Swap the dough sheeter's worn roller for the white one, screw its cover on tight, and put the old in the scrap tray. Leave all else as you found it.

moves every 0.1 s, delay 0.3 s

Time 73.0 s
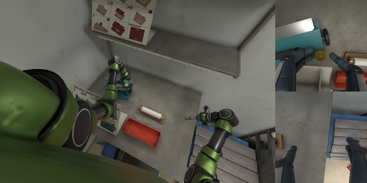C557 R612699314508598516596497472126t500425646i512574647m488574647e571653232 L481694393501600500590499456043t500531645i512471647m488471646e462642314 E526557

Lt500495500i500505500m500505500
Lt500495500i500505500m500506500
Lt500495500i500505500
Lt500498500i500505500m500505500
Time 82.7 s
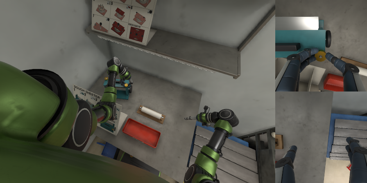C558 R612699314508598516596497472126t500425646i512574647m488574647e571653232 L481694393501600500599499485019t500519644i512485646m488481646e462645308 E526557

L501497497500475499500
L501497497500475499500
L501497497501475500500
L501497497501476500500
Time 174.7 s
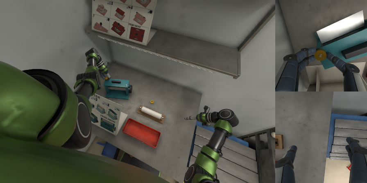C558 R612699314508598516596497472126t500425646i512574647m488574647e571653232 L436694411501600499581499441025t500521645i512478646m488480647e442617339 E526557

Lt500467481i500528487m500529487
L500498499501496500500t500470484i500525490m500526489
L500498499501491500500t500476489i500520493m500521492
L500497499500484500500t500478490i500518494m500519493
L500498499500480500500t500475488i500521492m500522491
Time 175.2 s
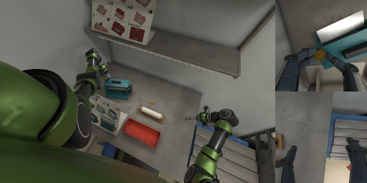C558 R612699314508598516596497472126t500425646i512574647m488574647e571653232 L436694410501600499581499441020t500518643i512481645m488482646e442617339 E526557

L500498499500478500500t500478490i500518493m500519493
L500498499500477500500
L500498499500477500500
L500498499500476500500t500475488i500521492m500522491
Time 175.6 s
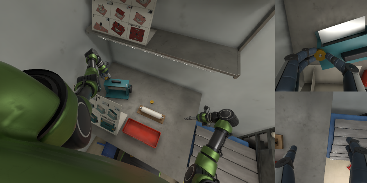C557 R612699314508598516596497472126t500425646i512574647m488574647e571653232 L436694411501600500590499457020t500518644i512481646m488482646e442621335 E526557

L500498499501477499500t500476489i500519492m500521492
L500498498501477499500t500473486i500522491m500523490
L500498498501477500500t500474487
L500498499500476500500t500473487
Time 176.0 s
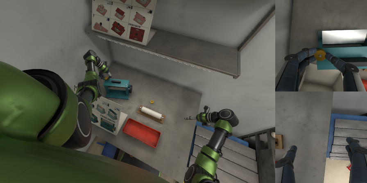C558 R612699314508598516596497472126t500425646i512574647m488574647e571653232 L436694410501600499598499483020t500518644i512481646m488482646e442627331 E526557

L500498499500476500500t500474487
L500498498500477500500t500473487
L500498498501477500500t500470484i500525489m500526488
L500498498501477500500t500473487i500522491m500523490
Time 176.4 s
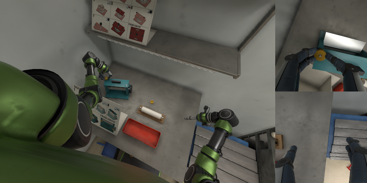C558 R612699314508598516596497472126t500425646i512574647m488574647e571653232 L436694410501600500600499506020t500518644i512481646m488482646e443630326 E526557

L500498498501477500500t500470484i500525489m500526488
L500497498500477500500t500469482i500526488m500527487
L500497499500477500500t500469483
L499497498500477500500
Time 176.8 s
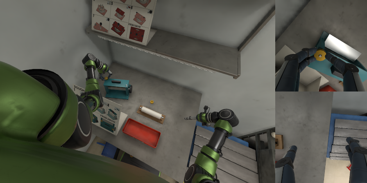C558 R612699314508598516596497472126t500425646i512574647m488574647e571653232 L436694410501600500594499533020t500518644i512481646m488482646e444635321 E526557

L500497498501477500500m500527488
L500497498501477500500
L500497498501477500500
L500498498500477500500
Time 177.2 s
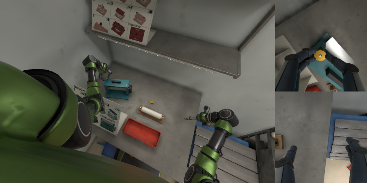C558 R612699314508598516596497472126t500425646i512574647m488574647e571653232 L436694410501600500582499558019t500518644i512481646m488482646e446638317 E526557

L500498498500477500500
L500497498500477500500
L500497498500477500500
L500497498500477500500
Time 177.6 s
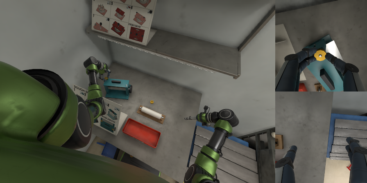C558 R612699314508598516596497472126t500425646i512574647m488574647e571653232 L436694410501600501561499580019t500518644i512481646m488482646e448641313 E526557

L500497498501477501500
L500497497501477501500
L500497497501477501500
L500497497500477500500
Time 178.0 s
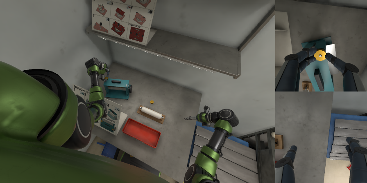C558 R612699314508598516596497472126t500425646i512574647m488574647e571653232 L436694410501600500537499593019t500518644i512481646m488482646e450643310 E526557

L500498497500480500500
L500498497500483500500
hold
L500498497500495501500
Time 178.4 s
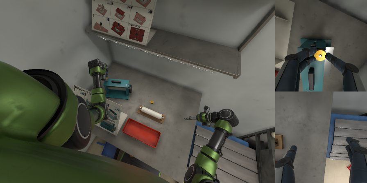C558 R612699314508598516596497472126t500425646i512574647m488574647e571653232 L436694410500600501514499599019t500518644i512481646m488482646e451644308 E526557

hold
hold
hold
L500498497500500500500t500476488i500520492m500521491
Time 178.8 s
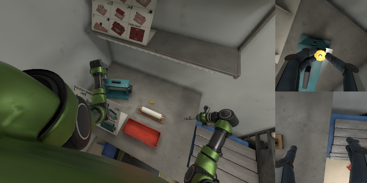C558 R612699314508598516596497472126t500425646i512574647m488574647e571653232 L436694410500600501499499600019t500518644i512481646m488482646e452644308 E526557

Lt500491497i500507498m500507498
Lt500501500i500499500m500499500
Lt500502500i500498500m500498500
Lt500502500i500497500m500497500
Lt500502500i500496500m500496500
Lt500507500i500493500m500491500
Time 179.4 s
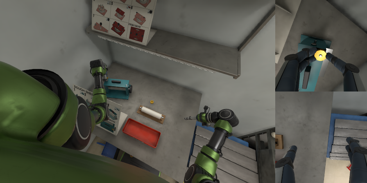C558 R612699314508598516596497472126t500425646i512574647m488574647e571653232 L436694410500600501498499600023t500521644i512480646m488481646e452644308 E526557

Lt500509500
L501499499t500506501
Lt500502501i500498500
L501499499500501500500
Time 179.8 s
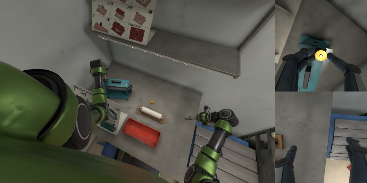C557 R612699314508598516596497472126t500425646i512574647m488574647e571653232 L436694410500600501498499600034t500526644i512475646m488475646e452644308 E526557

L500499498500508500500
L500499498500516500500
L500499498500527500500
L500499498500535500500
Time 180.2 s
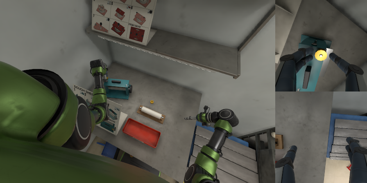C557 R612699314508598516596497472126t500425646i512574647m488574647e571653232 L436694410500600501499499600042t500530645i512472646m488471646e452644308 E526557

L500499498500540500500
L500498499500541500500
L500498500501541499500
L501499499500541499500
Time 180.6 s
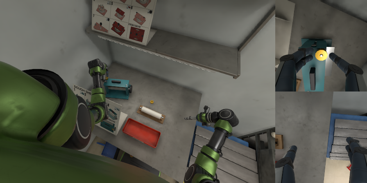C557 R612699314508598516596497472126t500425646i512574647m488574647e571653232 L436694410500600501524500597041t500530645i512472646m488471646e451644309 E526557

L500499499500541499500
L500499499500541500500
L500498499500542500500
L500498499500542500500
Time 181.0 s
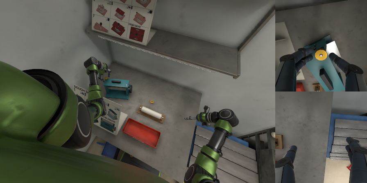C557 R612699314508598516596497472126t500425646i512574647m488574647e571653232 L436694410500600501571499570041t500530645i512472646m488471646e446639316 E526557

L500498499500541499500
L500498499500541499500
L500498499500541499500
L501498499500541500500
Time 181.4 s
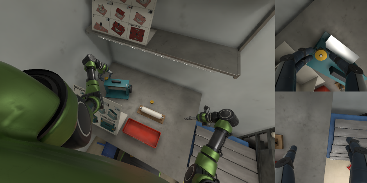C557 R612699314508598516596497472126t500425646i512574647m488574647e571653232 L435694410500600500596500528042t500530645i512472646m488471646e443633324 E526557

L501498498500541500500
L501498498500540500500
L501498498500535500500
L502498497500527500500
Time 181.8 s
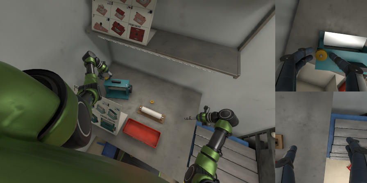C557 R612699314508598516596497472126t500425646i512574647m488574647e571653232 L435694411501600500599499486042t500530645i512472646m488471646e442627330 E526557

L502498497500516500500
hold
hold
hold
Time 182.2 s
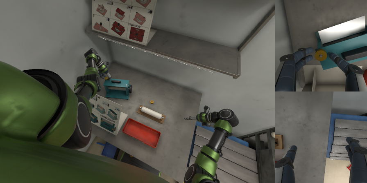C558 R612699314508598516596497472126t500425646i512574647m488574647e571653232 L436694411501600500583499444041t500530645i512472646m488471646e442618338 E526557

Lt500496500i500503500m500503500
Lt500495500i500504500m500504500
Lt500495500m500504500
Lt500495500i500504500m500504500
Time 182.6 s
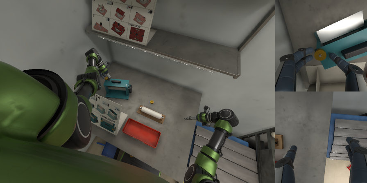C557 R612699314508598516596497472126t500425646i512574647m488574647e571653232 L436694411501600500581499441040t500529645i512472646m488471646e442617339 E526557

Lt500495500i500504500m500504500
Lt500495500m500504500
Lt500495500i500504500m500504500
Lt500501500i500499500m500504500
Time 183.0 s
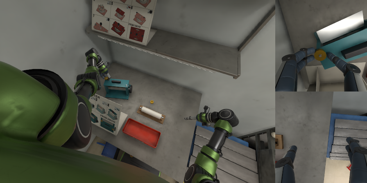C558 R612699314508598516596497472126t500425646i512574647m488574647e571653232 L436694411501600500581499441029t500523645i512477646m488476646e442617339 E526557

Lt500501500m500504500
Lt500493498i500505499m500504499
Lt500479491i500516495m500514495
Lt500476490i500518495m500516494
Lt500476489i500518494m500518493
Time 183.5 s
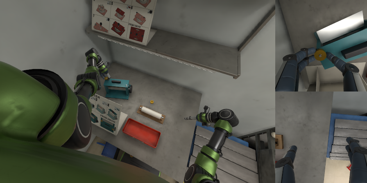C558 R612699314508598516596497472126t500425646i512574647m488574647e571653232 L436694411501600500581499441025t500521645i512478646m488480647e442617339 E526557

L500498499500496500500t500475488i500520492m500519492
L500498499500491500500m500520492
L500498499500484500500t500474487i500521492
L500498499500480500500t500471485i500523491m500522491
L500497499500478500500t500471484i500524490m500523490
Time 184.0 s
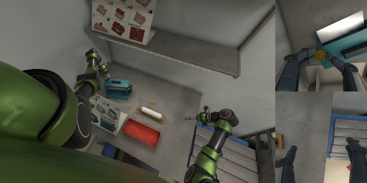C557 R612699314508598516596497472126t500425646i512574647m488574647e571653232 L436694411501600500582499443021t500518644i512480646m488481646e442618338 E526557

L500497499500477500500t500468482i500526489m500525489
L500497499500477500500t500467481i500527488m500526488
L500497499500476500500
L500497499501477500500
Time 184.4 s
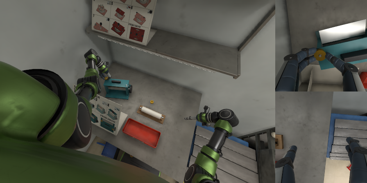C558 R612699314508598516596497472126t500425646i512574647m488574647e571653232 L436694410501600500593499463020t500518644i512480646m488481646e442623334 E526557

L500497499501477500500
L499497499501477500500
L499497499500476500500
L499497499500476500500
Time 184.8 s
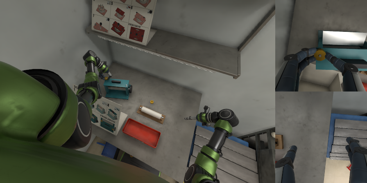C558 R612699314508598516596497472126t500425646i512574647m488574647e571653232 L436694410501600500599499486020t500518644i512480646m488482646e442627330 E526557

L499497499500477500500
L499497498501477500500
L499497498501477500500
L499497498501476500500
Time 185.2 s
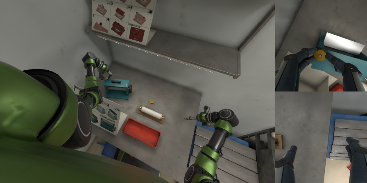C558 R612699314508598516596497472126t500425646i512574647m488574647e571653232 L436694410501600500599499517020t500518644i512480646m488482646e443633324 E526557

L499497498500476500500
L499497498500477500500
L499497498500477500500
L499497498501477500500
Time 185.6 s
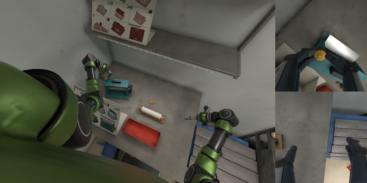C558 R612699314508598516596497472126t500425646i512574647m488574647e571653232 L436694410501600501590499543020t500518644i512480646m488482646e445637319 E526557

L499497498501477500500
L499496498501477500500
L499496498500477500500
L499496498500476500500
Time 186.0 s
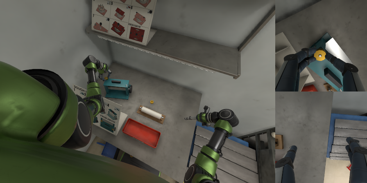C558 R612699314508598516596497472126t500425646i512574647m488574647e571653232 L436694410501600501576499566020t500518644i512480646m488482646e446640315 E526557

L499496498500476501500
L499496498500476501500
L499496497500477501500
L499496497501477500500
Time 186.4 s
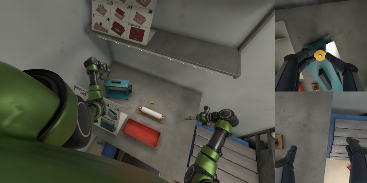C558 R612699314508598516596497472126t500425646i512574647m488574647e571653232 L436694410501600501558499581020t500518644i512480646m488482646e448641312 E526557

L499496497501477500500
L499496497501477500500
L499496497500477501500
L500496497500480501500
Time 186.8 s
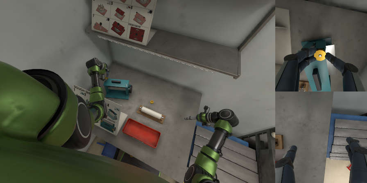C558 R612699314508598516596497472126t500425646i512574647m488574647e571653231 L436694410501600501534499594020t500518644i512480646m488482646e450643310 E526557

L500496497500483501500
hold
Li500528487
hold
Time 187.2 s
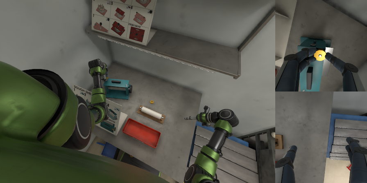C558 R612699314508598516596497472126t500425646i512574647m488574647e571653231 L436694410500600501505499600020t500518644i512480646m488482646e452644308 E526557

L500496497500499501500
hold
hold
L500496497500500500500
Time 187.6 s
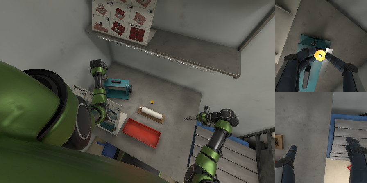C558 R612699314508598516596497472126t500425646i512574647m488574647e571653231 L436694410500600501499499600020t500518644i512480646m488482646e452644308 E526557

Lt500482493i500515495m500513495
Lt500501500i500501500m500501500
Lt500501500i500499500m500499500
Lt500502500i500497500m500497500
Lt500502500i500496500m500496500
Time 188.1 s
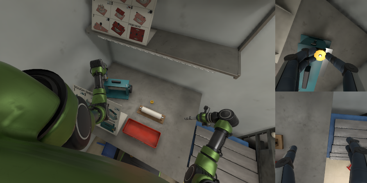C558 R612699314508598516596497472126t500425646i512574647m488574647e571653231 L436694410500600501498499600021t500519645i512480646m488482646e452644308 E526557

Lt500506500i500493500m500492500
Lt500508500
Lm500495500
Lt500503500m500497500
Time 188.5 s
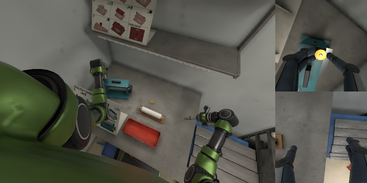C557 R612699314508598516596497472126t500425646i512574647m488574647e571653232 L436693410500600501498499600029t500523645i512476646m488478646e452644308 E526557

hold
L500499498500504500500
L500500498500512500500
L500500498500522500500
L500500498500531500500
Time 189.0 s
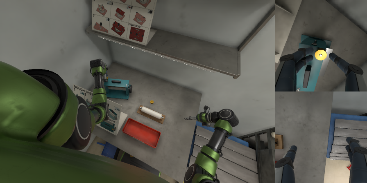C557 R612699314508598516596497472126t500425646i512574647m488574647e571653232 L436693410500600501498499600041t500530645i512471646m488472646e452644308 E526557

L500499498500537500500
L500499498500540500500
L500498499501541499500
L501499499500542499500
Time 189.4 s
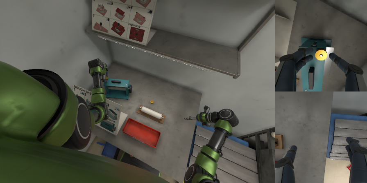C557 R612699314508598516596497472126t500425646i512574647m488574647e571653232 L436694410500600501524500597041t500530645i512471646m488471646e450643310 E526557

L500499499500542499500
L500498499500542500500
L500498499500541500500
L500498499500541500500
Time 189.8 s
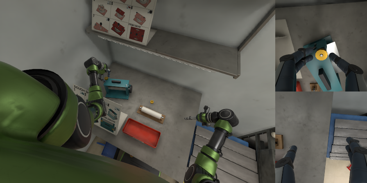C557 R612699314508598516596497472126t500425646i512574647m488574647e571653232 L436694410500600501567499574041t500530645i512471646m488471646e447640315 E526557

L500498499500541499500
L500498499500541499500
L501498499500541499500
L501499499500541500500
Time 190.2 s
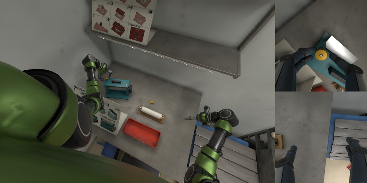C557 R612699314508598516596497472126t500425646i512574647m488574647e571653232 L435694410500600500594500534041t500530645i512471646m488471646e444634323 E526557

L501499499500542500500
L501498498500542500500
L501498498500538500500
L502498497500531500500
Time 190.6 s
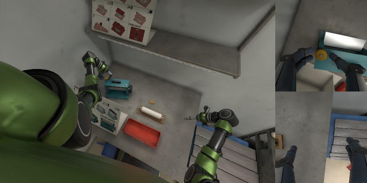C557 R612699314508598516596497472126t500425646i512574647m488574647e571653232 L435694411501600500599499486041t500530645i512471646m488471646e442626331 E526557

L501499497500521500500
L501499497
hold
L501499498500501500500
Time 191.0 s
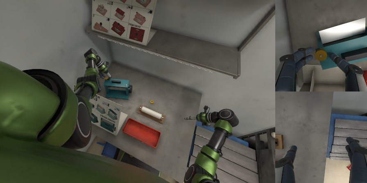C558 R612699314508598516596497472126t500425646i512574647m488574647e571653232 L435694411501600500586499449041t500530645i512471646m488471646e442619337 E526557

hold
hold
Lt500496500i500503500m500503500
Li500504500m500504500
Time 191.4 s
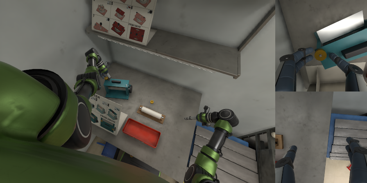C557 R612699314508598516596497472126t500425646i512574647m488574647e571653232 L435694411501600500581499441041t500530645i512471646m488471646e442617339 E526557

Lt500496500
Lt500496500i500504500m500504500
Lt500496500i500504500m500504500
Lt500496500i500504500
